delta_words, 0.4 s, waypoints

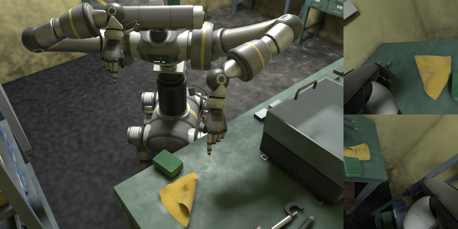R -215 580 897, 0 100 0, -15 0 -99, 59, tips 13 -9 104, 13 88 104, 5 37 63, -8 34 56, -18 33 51. L 85 710 673, -17 99 -3, -6 2 100, 59, tips 13 9 104, 13 -88 104, 5 -37 63, -9 -34 56, -18 -32 50. Camera 1697, -3 66 75, 100 4 0

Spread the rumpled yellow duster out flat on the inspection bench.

R right 34 down 38 near 78 ccw 8 tipright 3 close 22t500516501i500483501m500499501r500500500l500500500 L left 6 down 10 near 8 ccw 1 close 22t500484501i500516501m500501501r500500500l500500500
